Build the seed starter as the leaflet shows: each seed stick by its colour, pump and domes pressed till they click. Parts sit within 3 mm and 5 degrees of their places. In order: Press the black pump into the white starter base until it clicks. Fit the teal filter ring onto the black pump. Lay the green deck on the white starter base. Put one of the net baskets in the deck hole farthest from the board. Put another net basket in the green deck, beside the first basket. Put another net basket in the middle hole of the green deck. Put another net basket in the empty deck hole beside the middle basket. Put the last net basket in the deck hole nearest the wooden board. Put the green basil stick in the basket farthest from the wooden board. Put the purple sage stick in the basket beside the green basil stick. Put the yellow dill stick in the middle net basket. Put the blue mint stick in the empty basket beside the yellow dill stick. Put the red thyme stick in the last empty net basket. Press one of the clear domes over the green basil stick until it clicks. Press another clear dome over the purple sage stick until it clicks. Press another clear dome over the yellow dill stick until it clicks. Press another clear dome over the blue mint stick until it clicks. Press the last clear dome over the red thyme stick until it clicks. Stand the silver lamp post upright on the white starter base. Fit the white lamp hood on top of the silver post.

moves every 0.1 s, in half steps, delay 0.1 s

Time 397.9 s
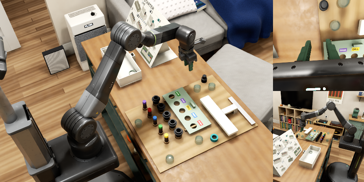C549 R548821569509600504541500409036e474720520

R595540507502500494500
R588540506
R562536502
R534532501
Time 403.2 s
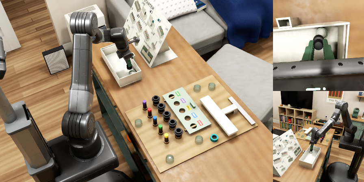C549 R466837598513599505541499409021e430712536

R500498497
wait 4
R500496497
hold
hold
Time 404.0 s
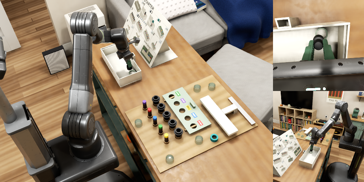C549 R466837598513599505541500409021e430713537

hold
R509510492
R519522488
R515520489
R505514494
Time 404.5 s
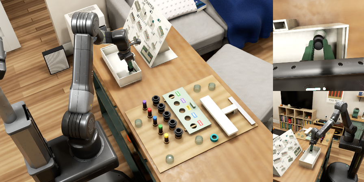C549 R468840597513599505541500409021e432714538

R500514497
R499516499
R499518499
R500516497
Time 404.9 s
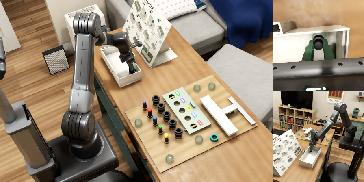C549 R469843597513599505541500409021e433716539

R500514497
R500510497
R499506499
hold
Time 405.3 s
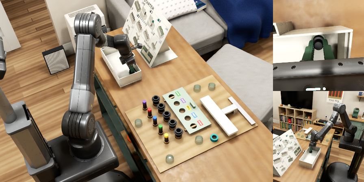C549 R469846597513599506541500409021e433718541

hold
R499498499
hold
hold
hold
R500498497
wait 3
R499498499500500500515
R499498499500500500513
hold
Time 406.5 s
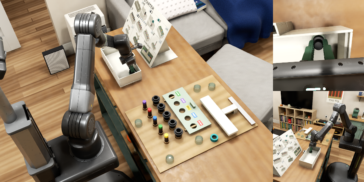C549 R469846597513599505541500409021e433718541

hold
hold
hold
R500490497
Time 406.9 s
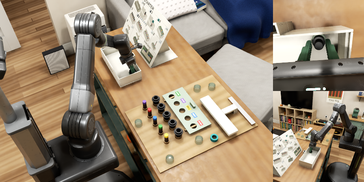C549 R469846597513599505541500409034e433718541

R500456497
R504426490
R523428465
R546450439500500503519
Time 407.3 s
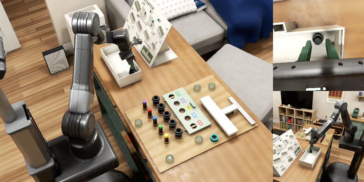C549 R470836595513599506541500409034e432713536

R562476424499500504500
R569496417
R569504414499500501500
R569506414499500501500
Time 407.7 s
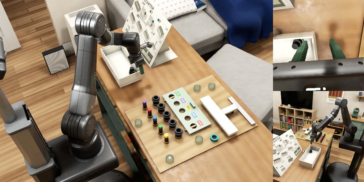C549 R483832579511599505541500409053e439706526

R569506414497500503500
R569506414
R570506412499500501500
R570504412499500501500
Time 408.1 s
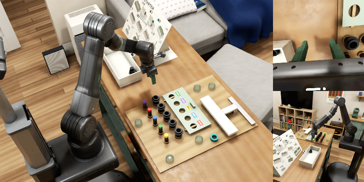C549 R499833560509600504541500409053e449704519

R569506414499500501500
R569506414499500501500
R569506414497500503500
R569504414
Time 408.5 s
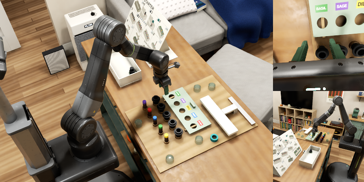C549 R515835541506600504541501409053e460704511

R569506414
R569506414499500501500
R569506414497500503500
R569506414
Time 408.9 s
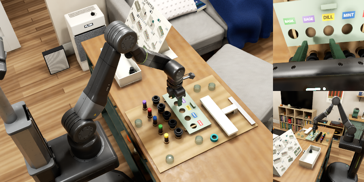C549 R530837522504600503541501409053e471706503

R569506414497500500500
R567504415499500501500
R567506415499500501500
R569506414499502501500
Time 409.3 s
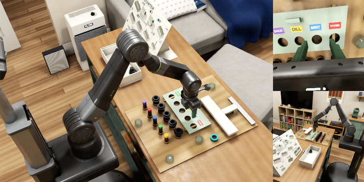C549 R546838503503600502541501409053e481710494

R569506414497500503500
R567506415
R566508417497500500500
R561512423
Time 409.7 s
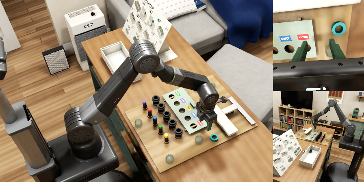C549 R561840484501600501541501409053e492716484

R544518445499500501500
R524522470
R508512488
R500502497
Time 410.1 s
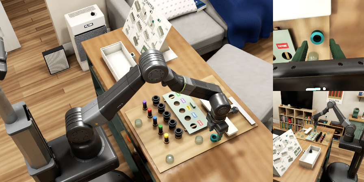C549 R570844474499600500541501409053e500724478

hold
hold
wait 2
R497498503
R496498504
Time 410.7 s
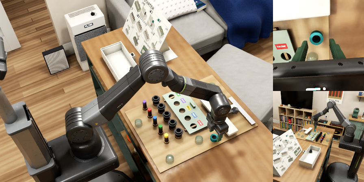C549 R570844474500600500541500409053e500724477

hold
hold
R499500501
R497508503
R498518506
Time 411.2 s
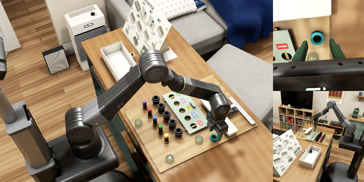C549 R570844474500600500541500409053e500724478

R498530506
R497536503
R497528500
R499516499
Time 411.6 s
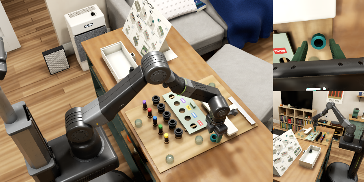C549 R570851475500600500541500409053e503728479

R499508499
hold
hold
R499498501500500500460
R499498501500500500460
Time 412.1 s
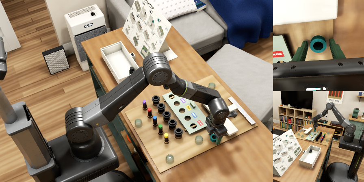C549 R570853475500600500541500409053e504729479

R497498500500500500460
R497498500500500500460
R497494500
R499478501
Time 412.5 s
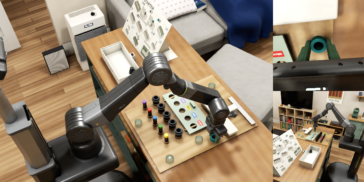C549 R570853475500600500541500409036e504729479

R496460504
R477450525
R456448549
R442460569
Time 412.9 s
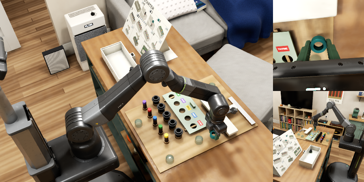C549 R568846477500600500541500409036e500724480

R434478578
R432488579
R432490579
R432490579
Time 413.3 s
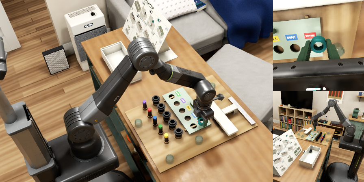C549 R554840494500600500541500409036e490715488

R431490581
R430490579
R432490579
R432490579
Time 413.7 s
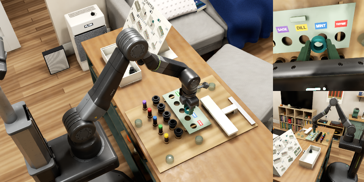C549 R539838511500600500541500409036e480710497

R432490579
R432490579
R432490579
R432490579
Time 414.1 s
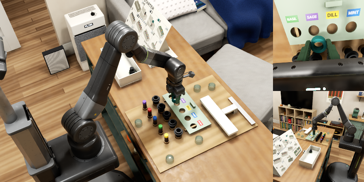C549 R525836529500600500541500409036e470707506

R431490578
R431490578
R434490578
R434490578
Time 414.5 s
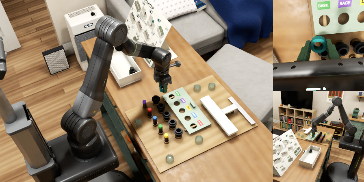C549 R510834547500600500541500409036e460705514

R432492576
R431492578
R432490579
R434490578
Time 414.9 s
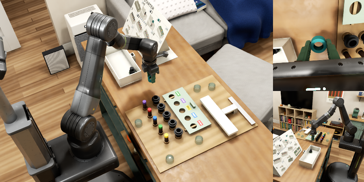C549 R495833565500600500541500409036e450706521

R434490578
R434490578
R432492576
R435504573
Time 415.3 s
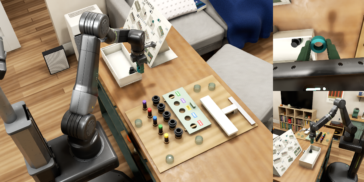C549 R480831583500600500541500409036e441708528

R442518566
R464532540
R485534514
R497520500
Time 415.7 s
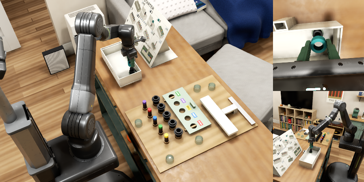C549 R468835597500600499541499409036e436714537

hold
R500500497
hold
hold
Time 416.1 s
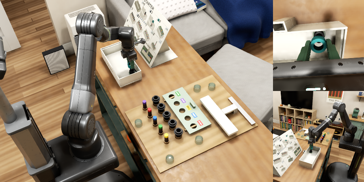C549 R468838597500600500541500409036e436715538

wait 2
R500496494
hold
R501498496
hold
